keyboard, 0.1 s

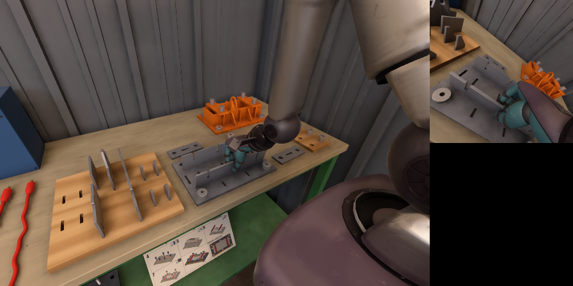R 61 407 470, -7 100 3, -51 -6 86, 1, tips 15 38 124, 24 54 125, 6 54 125, -10 43 56, -22 42 51. Base. Camera 434, 0 56 83, 100 -1 0

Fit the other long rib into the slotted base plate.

> a1 f1 w1 x1
